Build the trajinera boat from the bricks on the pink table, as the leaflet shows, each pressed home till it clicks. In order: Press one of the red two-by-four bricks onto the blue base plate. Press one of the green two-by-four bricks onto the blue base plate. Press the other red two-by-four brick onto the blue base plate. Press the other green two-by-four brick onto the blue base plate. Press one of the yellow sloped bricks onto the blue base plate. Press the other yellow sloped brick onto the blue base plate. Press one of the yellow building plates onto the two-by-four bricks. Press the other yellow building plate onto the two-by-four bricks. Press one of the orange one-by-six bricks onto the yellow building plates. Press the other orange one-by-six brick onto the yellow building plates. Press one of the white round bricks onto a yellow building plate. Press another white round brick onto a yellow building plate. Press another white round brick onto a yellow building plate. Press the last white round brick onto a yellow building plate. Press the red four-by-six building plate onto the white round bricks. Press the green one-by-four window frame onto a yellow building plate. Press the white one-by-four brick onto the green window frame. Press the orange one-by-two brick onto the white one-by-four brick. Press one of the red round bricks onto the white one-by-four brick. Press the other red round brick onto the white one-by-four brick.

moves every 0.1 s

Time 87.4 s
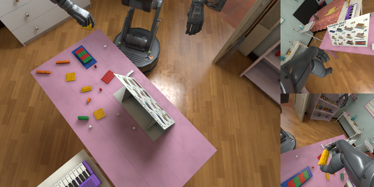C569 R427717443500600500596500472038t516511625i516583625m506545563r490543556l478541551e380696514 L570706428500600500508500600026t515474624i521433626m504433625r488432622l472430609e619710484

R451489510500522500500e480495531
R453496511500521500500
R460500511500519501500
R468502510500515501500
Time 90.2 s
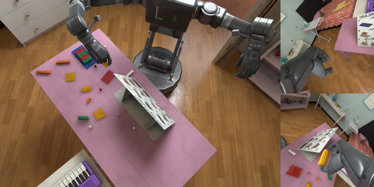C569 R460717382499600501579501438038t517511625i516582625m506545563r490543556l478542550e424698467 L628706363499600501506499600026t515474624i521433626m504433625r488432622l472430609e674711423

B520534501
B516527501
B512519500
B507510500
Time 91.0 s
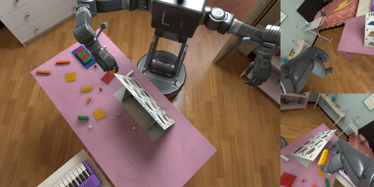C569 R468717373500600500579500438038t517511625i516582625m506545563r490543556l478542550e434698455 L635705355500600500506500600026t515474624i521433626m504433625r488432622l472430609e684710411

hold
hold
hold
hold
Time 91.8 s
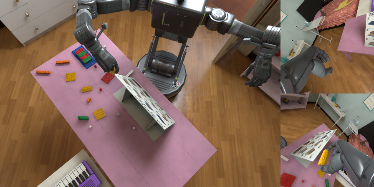C569 R468717373500600500579500438038t517511625i516582625m506545563r490543556l478542550e434700454 L636706354500600500506500600026t515474624i521433626m504433625r488432622l472430609e684711411

Re502517490
Re502516491
Re502514492
hold
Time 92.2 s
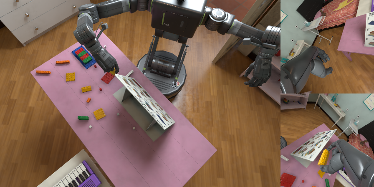C569 R468717373500600501579501438038t517511625i516582625m506545563r490543556l478542550e435706450 L636706354500600500506500600026t515474624i521433626m504433625r488432622l472430609e684711411

hold
hold
R494494504500503500500
R486490506500506500500
R471490512500513500500
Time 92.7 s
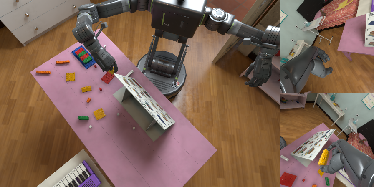C569 R466715373500600501576501436038t517511625i516582625m506545563r490543556l478542550e435706451 L636706354500600500506500600026t515474624i521433626m504433625r488432622l472430609e684711411

R459494518500519500500
R451497524500523500500
R448499527500525500500
R449499529500525500500
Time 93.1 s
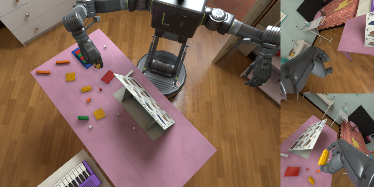C569 R448714381500600501554501416038t517511625i516582625m506545563r490543556l478542550e429707464 L636706354500600500506500600026t515474624i521433626m504433625r488432622l472430609e684711411

R451499531499524500500
R454498534499524500500e492500543
R455499537500524500500
R457499539500524500500
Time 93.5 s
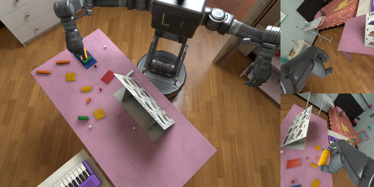C569 R429714394501600500523500403038t517511625i516582625m506545563r490543556l478542550e426708481 L636706354500600500506500600026t515474624i521433626m504433625r488432622l472430609e684711411

R459499540500524500500
R461499542500524500500
R463499543501523500500
R466499546501523501500
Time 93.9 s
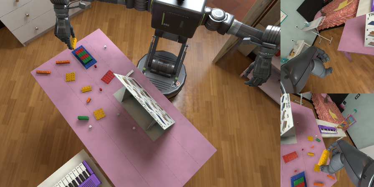C569 R413714411501600500490500400038t517511625i516582625m506545563r490543556l478542550e426710497 L635705355500600500506500600026t515474624i521433626m504433625r488432622l472430609e684711411

R468499547500523501500
R470500549500523500500
R473503549500523500500
R477512549500522500500
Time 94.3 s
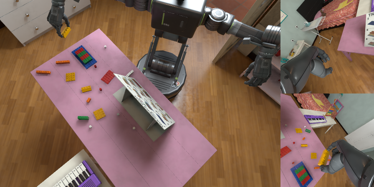C569 R401714430501600499459500409038t517511625i516582625m506545563r490543556l478542550e429712512 L636705355500600500506500600026t515474624i521433626m504433625r488432622l472430609e684711411

R480521547500520500500
R484532543501518500500
R488539536501515500500
R491546530501513500500
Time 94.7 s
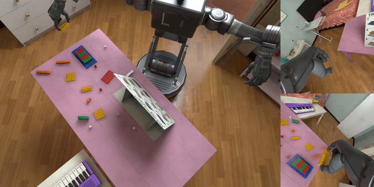C569 R394726448500600500437500422038t517510625i516582625m506545563r490543556l478542550e437713530 L636705355500600500506500600026t515474624i521433626m504433625r488432622l472430609e684711411

R493549524500510500500e522506533
R496553519500508500500
R497554514499506500500
R497556512500505500500
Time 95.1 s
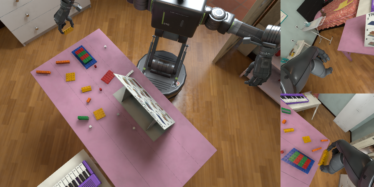C569 R392747456501600499428500430038t517510625i516582625m506545563r490543556l478542550e445715541 L636705355500600500506500600026t515474624i521433626m504433625r488432622l472430609e684710411

R498555509500504501500e510503511
R499556507500503501500e506504506
R499556504500503500500e502504502
R499554503e499503499
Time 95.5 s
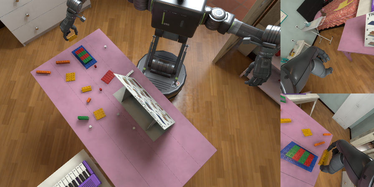C569 R391770460500600499425500434038t517510625i516582625m506545563r490543556l478542550e448716544 L636705355500600500506500600026t515474624i521433626m504433625r488432622l472430609e684711411

R500551502
R500544501
R500536500
R500525499
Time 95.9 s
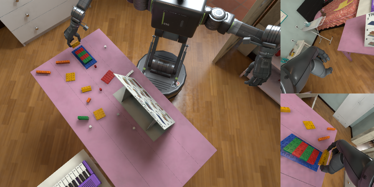C569 R391788460500600500425500434038t517510625i516582625m506545563r490543556l478542550e446716542 L636705355500600500506500600026t515474624i521433626m504433625r488432622l472430609e684711411

R500516500
R500508500
hold
hold
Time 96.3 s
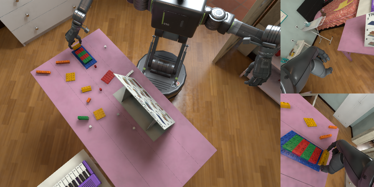C569 R391793460500600499425500434038t517510625i516582625m506545563r490543556l478542550e445716540 L636705355500600500506500600026t515474624i521433626m504433625r488432622l472430609e684711411

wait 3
R501500497
hold
hold
R500499499
R500499499499500500500
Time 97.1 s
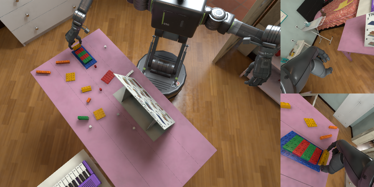C569 R391793460500600499425500434038t517510625i516582625m506545563r490543556l478542550e445716540 L636705355500600500506500600026t515474624i521433626m504433625r488432622l472430609e684711411

hold
R500501500
R499503500
R498507499501499500500e499503499
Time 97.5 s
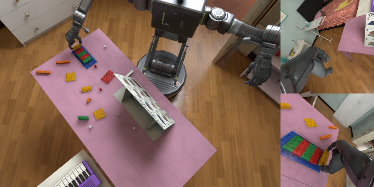C569 R391793460500600498425499434038t517510625i516582625m506545563r490543556l478542550e445717540 L636705355500600500506500600026t515474624i521433626m504433625r488432622l472430609e684711411

R499510499
R499510498500499500500
R501509499
R501507499
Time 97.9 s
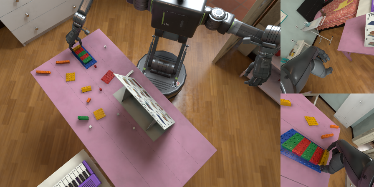C569 R390797460500600499426500433038t517510625i516582625m506545563r490543556l478542550e444718539 L636705355500600500506500600026t515474624i521433626m504433625r488432622l472430609e684711411

R501505499
R500503498
R501503498
R501502499
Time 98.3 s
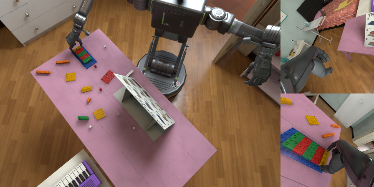C569 R391799459500600499426499433038t517510625i516582625m506545563r490543556l478542550e443718538 L636705355500600500506500600026t515474624i521433626m504433625r488432622l472430609e684711411

hold
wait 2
R500501500
R501501501
hold
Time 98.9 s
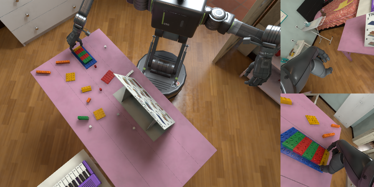C569 R391800459500600499426499433038t516511625i516583625m506545563r490543556l478542550e443718538 L636705355500600500506500600026t515474624i521433626m504433625r488432622l472430609e684711411

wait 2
R500501500
R500503500
R499505500
R499508500
R499512501
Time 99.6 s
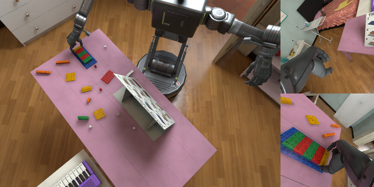C569 R391800459500600498426499433038t516510625i516582625m506545563r490543556l478542550e443718538 L636705355499600500506500600026t515474624i521433626m504433625r488432622l472430609e684711411

R498513501
R498513502
R498512502500500495500
R498512502498500492500
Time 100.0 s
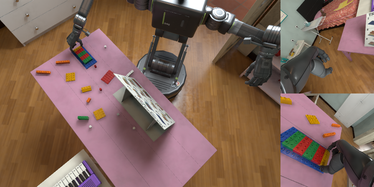C569 R391801459503600497426501433038t516509624i516581625m506545563r490543556l478542550e442717537 L636706355499600500506500600026t515474624i521433626m504433625r488432622l472430609e684711411

R498511502499500493500
R499510502500500497500
R501506502502500503500
R502501501504500507500
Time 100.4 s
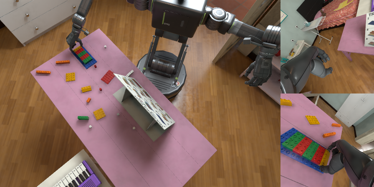C569 R391801459503600497426500433039t516509624i516581625m506545563r490543556l478542550e442716536 L636706355499600500506500600026t515474624i521433626m504433625r488432622l472430609e684711411

R502501500
R501501500
R501501501500500501500
hold
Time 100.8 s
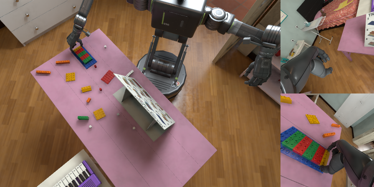C569 R391801459500600499426499433038t516509624i516581625m506545563r490543556l478542550e442717537 L636705355500600500506500600026t515474624i521433626m504433625r488432622l472430609e684711411

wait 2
R500500500t501518498i501483498
R500499500t501500500i500499500
Rt500499500i500501500
Rt500499500i500501500
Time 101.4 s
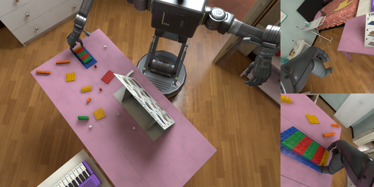C569 R391801460500600499426499433042t517507624i516584625m506545563r490543556l478542550e443717537 L636705355500600500506500600026t515474624i521433626m504433625r488432622l472430609e684711411

Rt500499500i500501500
Rt500498500i500502500
Rt499493500i500508500m500499504r500498504l501498503
Rt499491500i500511500m500498507r500499504l500499503
Rt499494500i499508500m500499508r500498507l501498505
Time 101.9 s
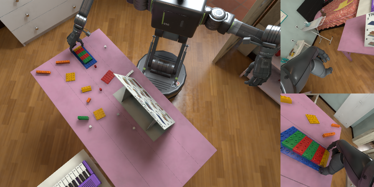C569 R391801460500600499426499433054t516499624i516593625m506543568r490542559l478541553e443717538 L636705355500600500506500600026t515474624i521433626m504433625r488432622l472430609e684711411

Rm500500506r500500504
R500494499m500501504r500500503
R500486499r500500502l500500502
R498476492500501500500m500500502r500500502e501500501
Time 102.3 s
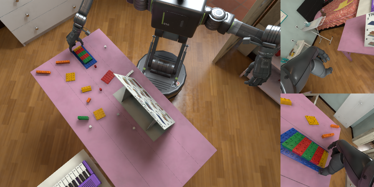C569 R391797459500600499425499433056t515498624i515595625m506544573r490541564l478540557e443716538 L636705355500600500506500600026t515474624i521433626m504433625r488432622l472430609e684711411

R496468481500503500500l500500502e497502496
R495469465500505500500r500499501
R494477452501507500500r500499501l501500501
R496488445501508500500r500499501l501500501
